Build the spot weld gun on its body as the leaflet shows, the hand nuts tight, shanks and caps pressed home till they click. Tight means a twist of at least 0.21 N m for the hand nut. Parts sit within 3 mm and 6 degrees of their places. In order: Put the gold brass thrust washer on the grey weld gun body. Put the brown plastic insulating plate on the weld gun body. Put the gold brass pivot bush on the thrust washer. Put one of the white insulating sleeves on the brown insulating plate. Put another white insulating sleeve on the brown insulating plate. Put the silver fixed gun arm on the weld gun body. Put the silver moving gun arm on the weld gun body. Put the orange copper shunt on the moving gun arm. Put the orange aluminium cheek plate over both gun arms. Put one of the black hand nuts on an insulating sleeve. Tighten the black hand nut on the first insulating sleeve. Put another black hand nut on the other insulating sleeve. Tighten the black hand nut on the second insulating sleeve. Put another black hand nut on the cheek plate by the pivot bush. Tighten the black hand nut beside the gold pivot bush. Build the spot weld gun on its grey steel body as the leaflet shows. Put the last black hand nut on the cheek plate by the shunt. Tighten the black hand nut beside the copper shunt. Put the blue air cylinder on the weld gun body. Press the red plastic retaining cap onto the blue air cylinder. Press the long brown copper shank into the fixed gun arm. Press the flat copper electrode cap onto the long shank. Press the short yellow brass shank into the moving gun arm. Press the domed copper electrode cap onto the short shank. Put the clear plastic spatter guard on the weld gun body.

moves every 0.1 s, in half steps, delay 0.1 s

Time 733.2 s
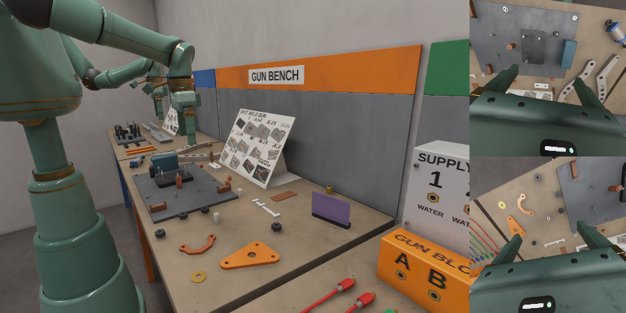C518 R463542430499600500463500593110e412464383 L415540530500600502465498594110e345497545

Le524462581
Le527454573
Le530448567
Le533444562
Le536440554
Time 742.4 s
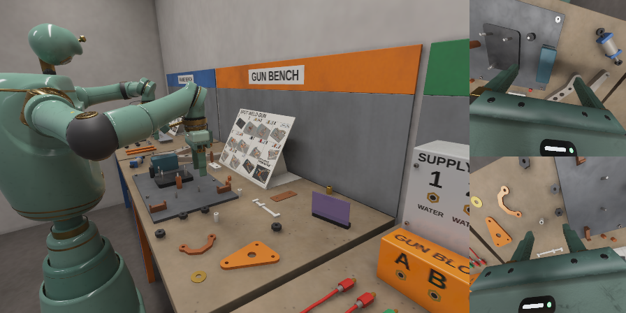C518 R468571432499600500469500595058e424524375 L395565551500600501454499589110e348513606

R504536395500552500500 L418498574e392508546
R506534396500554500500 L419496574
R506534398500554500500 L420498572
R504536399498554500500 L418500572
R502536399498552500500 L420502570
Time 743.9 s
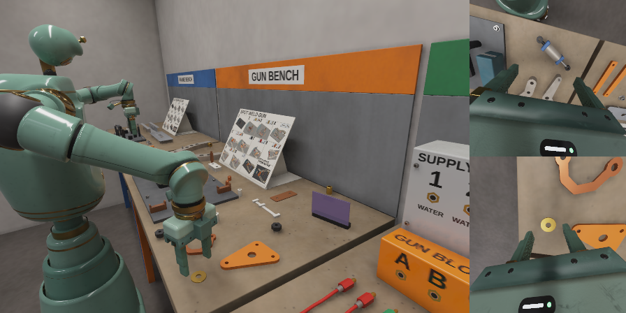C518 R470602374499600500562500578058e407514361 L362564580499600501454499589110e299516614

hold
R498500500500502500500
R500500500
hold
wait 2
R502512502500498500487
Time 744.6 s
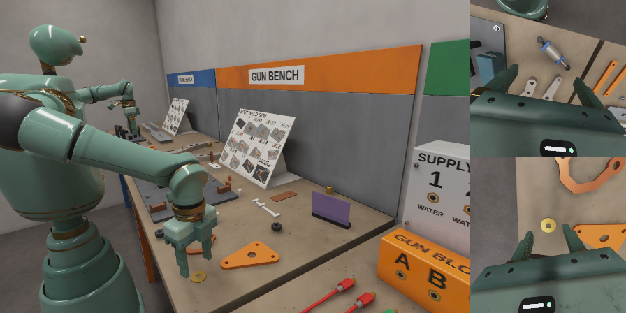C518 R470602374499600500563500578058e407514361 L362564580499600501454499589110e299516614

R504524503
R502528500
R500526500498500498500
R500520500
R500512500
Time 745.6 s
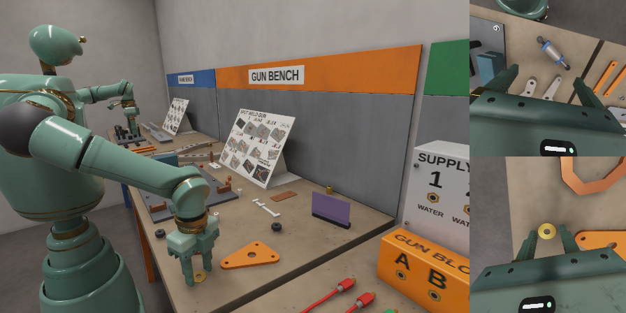C518 R471609374500600500562500578045e409517363 L362565580499600501454499589110e299516614

R500498500500500500490
R500498500500500500490
R500500500500500500490
hold
hold
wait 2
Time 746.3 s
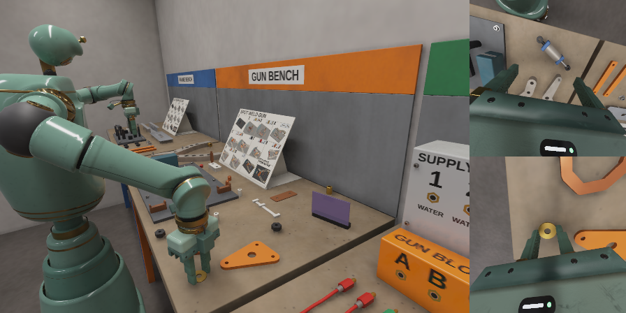C518 R471609374500600500562500578032e409517363 L362565580499600501454499589110e299516614

hold
R500472502
R500444510500498500500
R499428534500492500500
R497428560502484500500
R498440579500476502500
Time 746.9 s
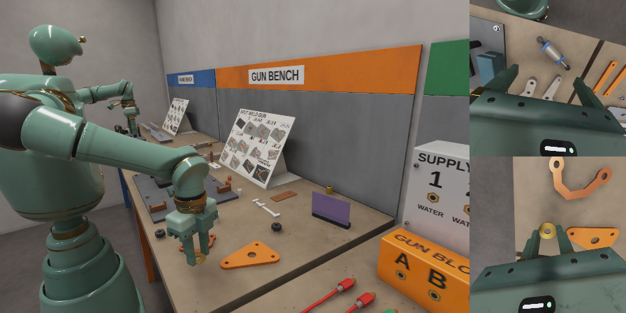C518 R471596381501600500557500582032e406513361 L362564580499600501454499589110e299516614

R498456591500468502500
R496470601500462502500
R496480605502462500500
R495486607502462500500
R493490608500460500500
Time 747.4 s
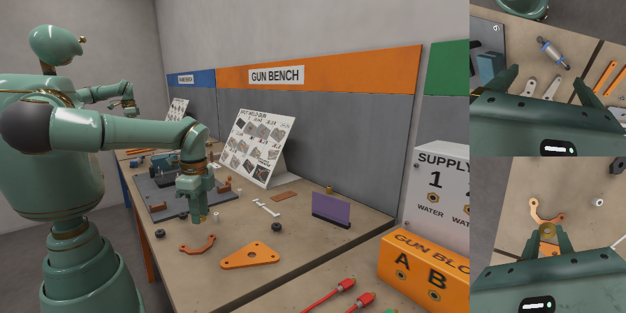C518 R470588408500600500527500596032e413519365 L362565580499600501454499589110e299516614

R493490608500460500500
R491490608500462502500e550536542
R489490608500462502500
R488490605500462500500
R484492605502462500500
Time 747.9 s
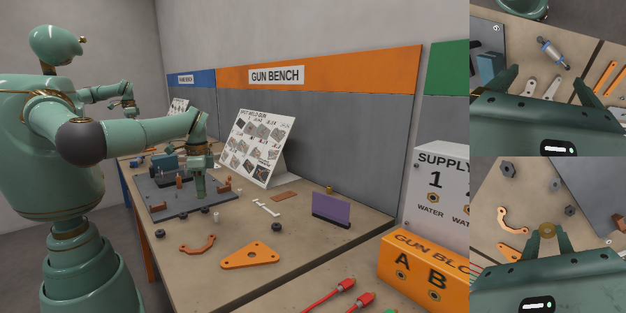C518 R467586437500600499491501600032e426529378 L362565580499600501454499589110e299516614

R482490604502462500500
R478488602502460500500
R474488601500460500500
R472488601500462500500
R468488602502462500500
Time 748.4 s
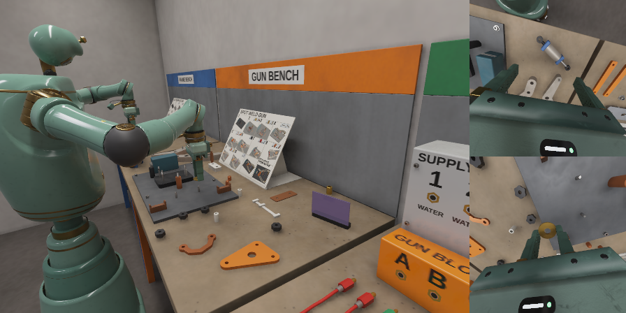C518 R461583465500600499456501590032e438535397 L362565580499600501454499589110e299516614

R464490600502462500500
R460492599500462500500
R457494596500462500500e520514590
R455494594502462500500e514514589
R455494594502464500500e508510590
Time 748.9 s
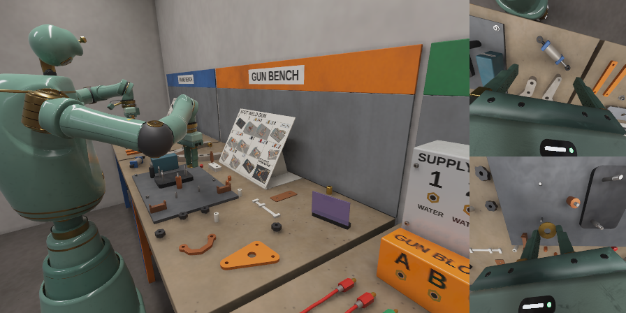C518 R450581492499600499427500568032e444538420 L362565580499600501454499589110e299516614

R459494597502468498500e503506596
R459498597502474498500e497506597
R460508589500482500500e492510590
R472520562e488518563
R485530534502498500500
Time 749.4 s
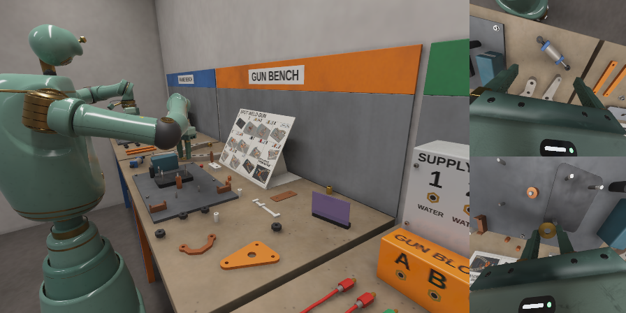C518 R440582515500600499415500552032e443540444 L362565581499600501454499589110e299516614

R494534511
R500532502
R500520498
hold
hold
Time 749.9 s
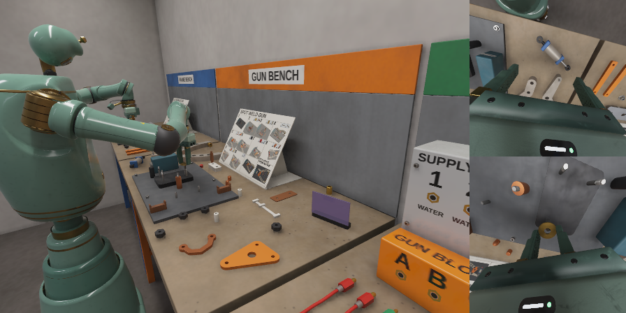C518 R439589517500600500414500552032e441545445 L362565580499600501454499589110e299516614

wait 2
R500498500
R500498502500500498500
R499498504
R500500502
R500502500
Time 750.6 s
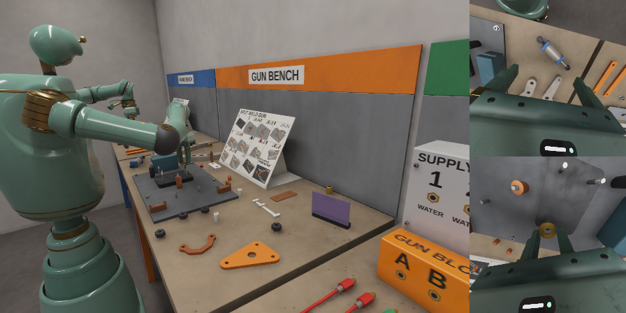C518 R439589517500600500414500552032e441545445 L362565580499600501454499589110e299516614

R500506498
R500508498
R500510500
R498510500
R498508500
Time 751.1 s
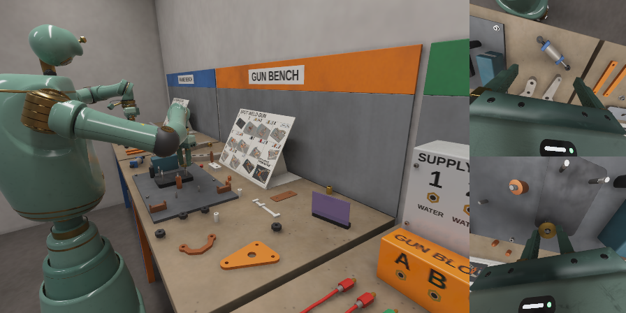C518 R439591517500600500415500552032e441546445 L362565580499600501454499589110e299516614

R498508498
R498510498
R500512500
R502510500
R500510500
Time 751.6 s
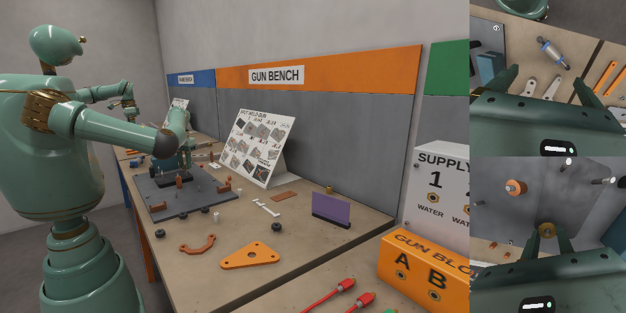C518 R439594517500600500415500552032e440548445 L362565580499600501454499589110e299516614

R500510500
R500510500
R500508500
R500508500
R500510498
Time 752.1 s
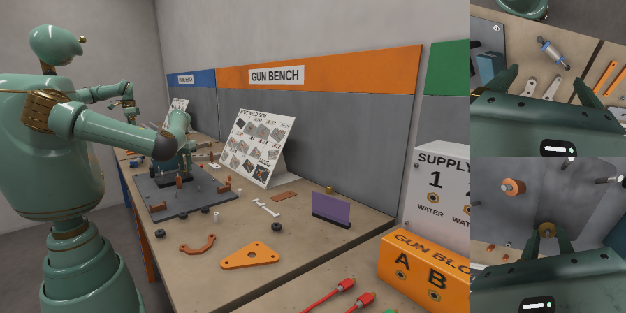C518 R439597517500600500415500552032e439550445 L362565580499600501454499589110e299516614

R500510498
R500510500
R500510500
R500510498e492514499
R500510498
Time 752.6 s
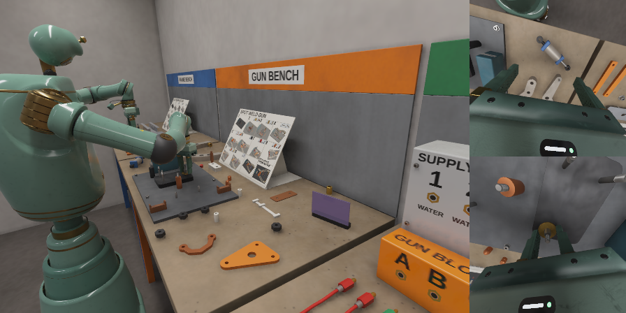C518 R439599517500600500415500552032e439551445 L362565580499600501454499589110e299516614

R500510498500500498500
R500510500
R500510500
R500508500
hold
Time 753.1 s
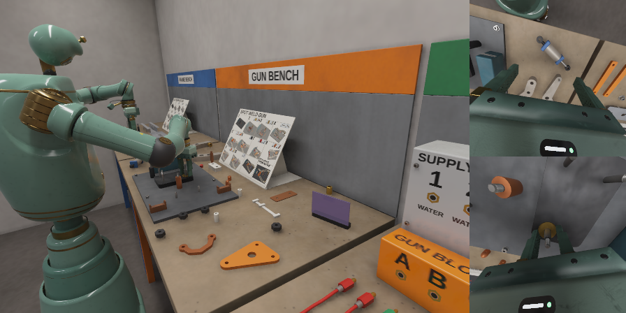C518 R439602517501600500415501552032e437554444 L362565580499600501454499589110e299516614

hold
hold
R500500500
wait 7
R500500500500500500514
hold
hold
hold
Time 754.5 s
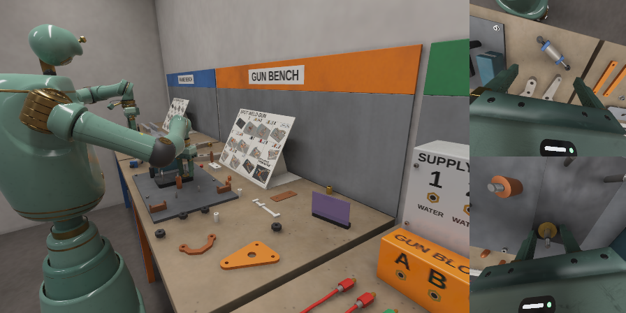C518 R439602517501600500415501552046e437554445 L362565580499600501454499589110e299516614

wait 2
R498472498
R496444497
R498434500500500502500
R498440500
R500462500
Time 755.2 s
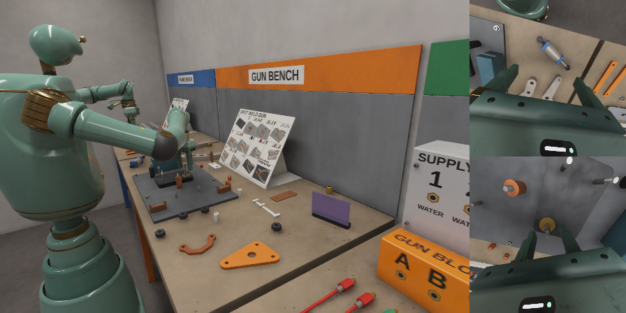C518 R439592517500600500414500552046e441546445 L362565580499600501454499589110e299516614

R500486498
hold
hold
hold
B503497506
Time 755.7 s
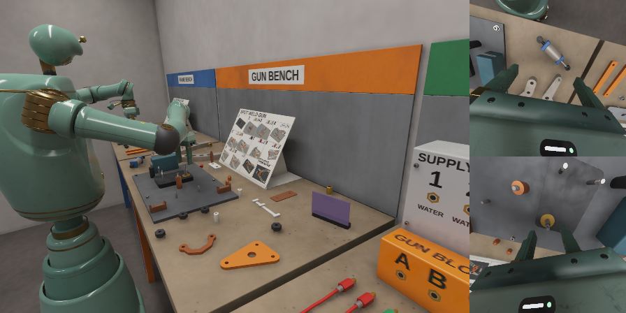C518 R439588517500600500414500552046e441544445 L362565580499600501454499589110e299516614

B508492517
B513486529
B518481539
B522478547
B525475552
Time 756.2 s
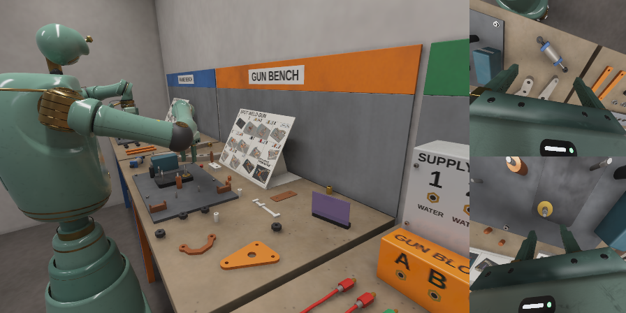C518 R444588526500600500409500542046e455544455 L361564581499600501444499583110e294516607

B526474555
B526474555
B524476551
B521479545
B517483536
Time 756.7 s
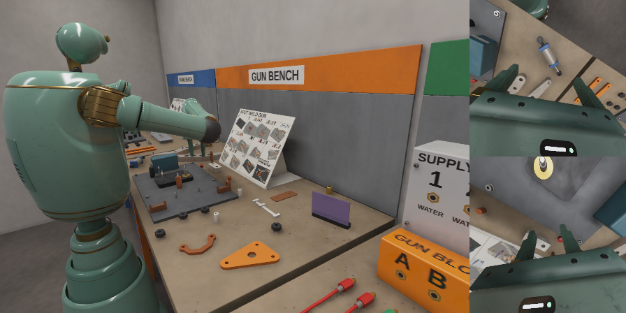C518 R450589544500600500403500523046e474544476 L358565581499600501429499570110e287516593

B512487526
B506493514
hold
hold
hold
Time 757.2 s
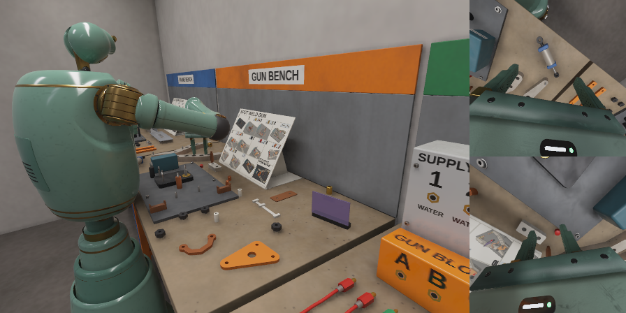C518 R451588548500600500402500518046e479544482 L357565581499600501425499567110e286516590

hold
hold
hold
R501498496500500500515
R518500476500502500500
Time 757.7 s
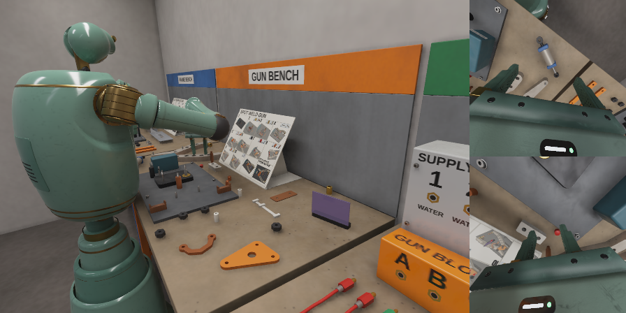C518 R451588548500600500402500519057e479544481 L357565581499600501426499567110e286516590

R535500455500504500500
R553502433500510500500
R567504419500516500500e537502409
R572504414500522500500e532500402
R572506414498526500500e525496403
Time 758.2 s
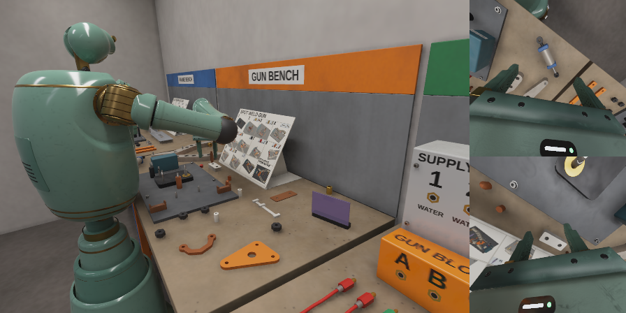C518 R466589531500600500405500530061e487544461 L357565581499600501426499567110e286516590

R570504414498528500500
R570504414500528500500
R570502414500528500500
R570502416498526500500
R572502416498526502500
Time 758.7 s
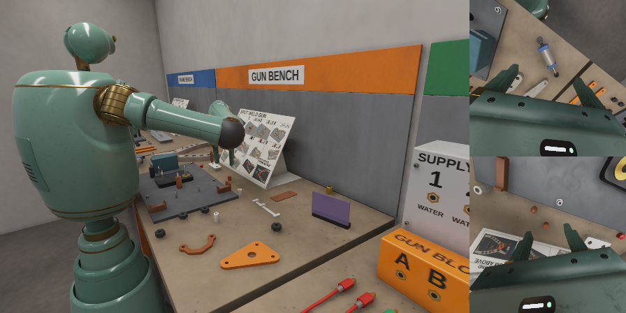C518 R485590508500600500415500553061e491540435 L357564581499600501426499567110e286516590

R576502417500528500500
R577500419500528500500
R579500421500526500500
R581500426500526500500
R584500428498528500500
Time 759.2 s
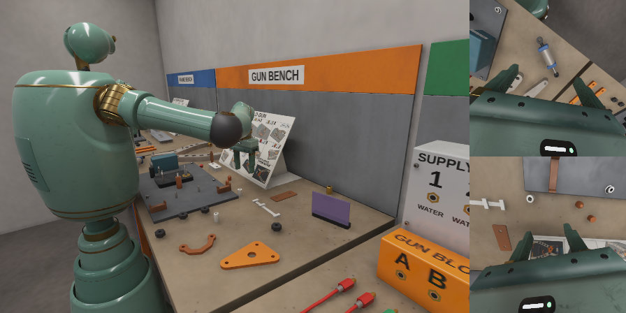C518 R505591488499600500429499571061e489534419 L357565581499600501426499567110e286516590

R589502433498528500500
R592504440500526498500
R593510448500520498500
R590516457500516500500
R563530471498510500500
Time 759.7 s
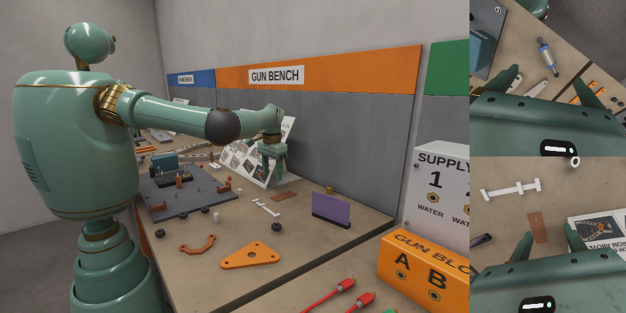C518 R532593471499600500448499586061e488532413 L357564581499600501426499567110e286516590

R532540487498504498500
R511542496
R502536500
R500520500
hold
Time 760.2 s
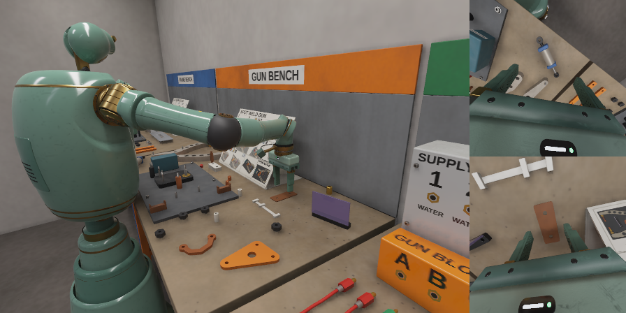C518 R536602469499600500450500587061e488535416 L357565581499600501426499567110e286516590

hold
R498500502
hold
hold
hold
R500512500502500500487
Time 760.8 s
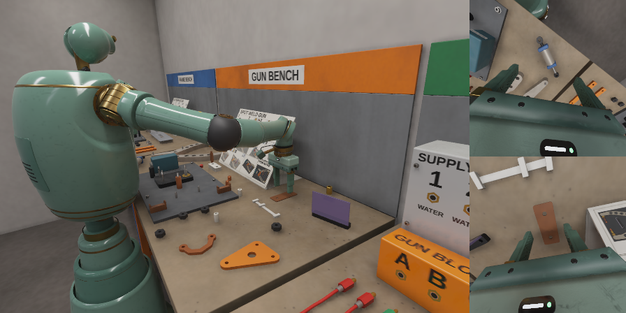C518 R536602469500600499450500586061e488535416 L357565581499600501426499567110e286516590

R502524502502498500500
R502530502
R500526500
R500518500
R500510500
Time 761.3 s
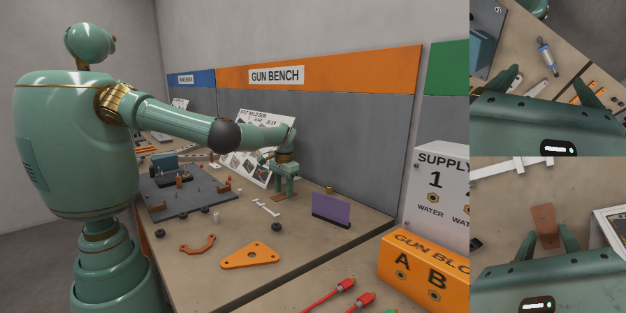C518 R536609470499600500449499586048e488538418 L357565581499600501426499567110e286516590

R500506500
hold
hold
R498498500500500500460
R498498500500500500460
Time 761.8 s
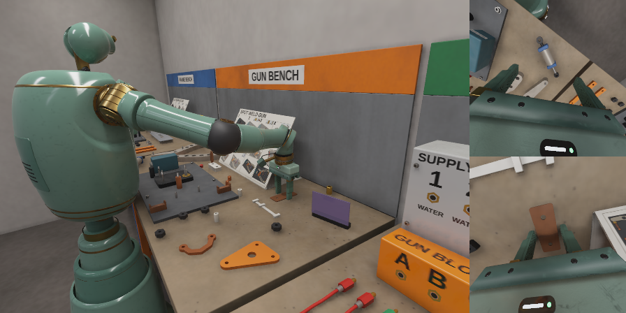C518 R536610470499600500449499586046e488539418 L357565581499600501426499567110e286516590

R500500498500500500461
R500500498
hold
hold
R498472500
R496444501500498500500
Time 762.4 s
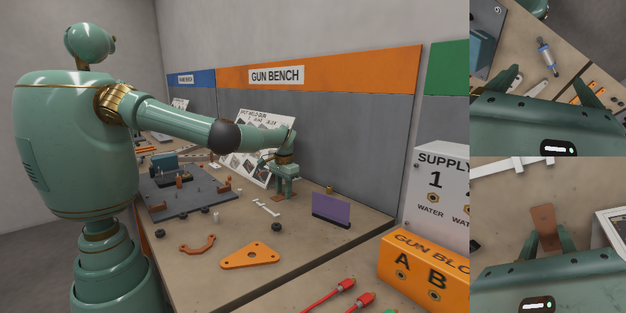C518 R536610470499600500449499586038e487539418 L357565581499600501426499567110e286516590

R481422507500492500500
R462414512500484500500
R443418517500474500500
R426430523500466502500
R413448527500464502500
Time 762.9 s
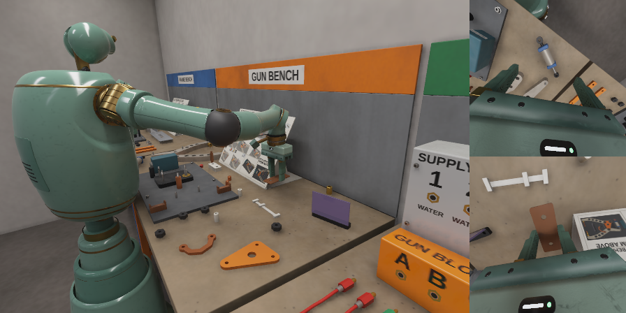C518 R527589473501600501437500578038e487529410 L357565581499600501426499567110e286516590

R404464530500462502500
R402476533498462502500
R401486537498462502500
R399492537500460502500
R397494536500460502500
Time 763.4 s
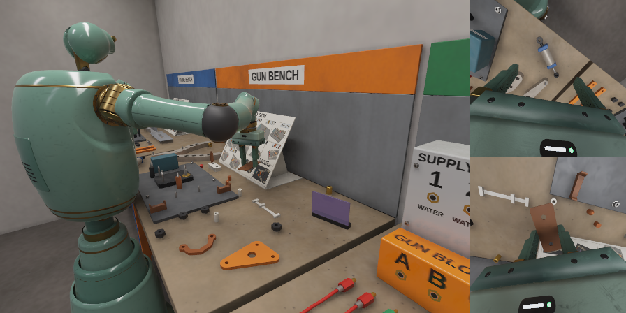C518 R501581481501600500414501551038e487528410 L357565581499600501426499567110e286516590

R397494535500462502500
R400496533500462502500
R400496533500460502500
R399496535500460502500
R399496535500462502500
